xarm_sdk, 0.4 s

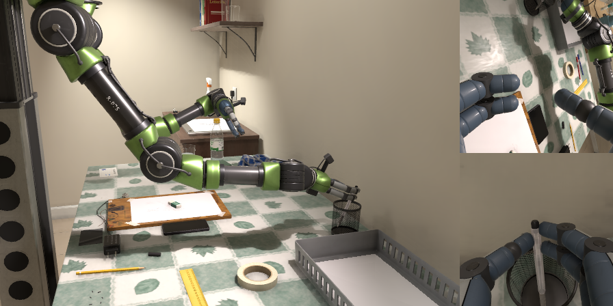R 838 -269 137, 93 -13 -35, -14 -99 0, 4, tips 0 -10 145, 12 11 146, -12 10 147. L 594 86 261, 24 -77 -60, -37 -64 67, 32, tips 0 26 129, 12 -23 130, -12 -24 130. Camera 201 -1233 552, 25 93 -26, 97 -26 0
right.set_servo_cartesian([838.2, -269.2, 137.4, -179.9, -69.7, -8.3])
right.set_gripper_position(24)
right.move_thumb(0.0, -10.3, 145.1)
right.move_index(11.5, 10.5, 146.3)
right.move_middle(-11.5, 10.3, 146.9)
left.set_servo_cartesian([594.1, 85.6, 260.9, 131.6, -26.2, -3.7])
left.set_gripper_position(216)
left.move_thumb(0.0, 25.5, 128.9)
left.move_index(11.5, -23.3, 130.0)
left.move_middle(-11.5, -24.0, 130.4)

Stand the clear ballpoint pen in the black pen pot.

right.set_servo_cartesian([836.9, -269.4, 124.3, -180.0, -69.6, -8.3])
right.set_gripper_position(0)
right.move_thumb(0.0, -1.9, 141.6)
right.move_index(11.5, 4.5, 144.1)
right.move_middle(-11.5, 3.0, 144.0)
left.set_servo_cartesian([594.2, 85.5, 260.8, 131.5, -26.2, -3.7])
left.set_gripper_position(218)
left.move_thumb(0.0, 25.4, 129.0)
left.move_index(11.5, -23.5, 130.0)
left.move_middle(-11.5, -23.5, 130.3)
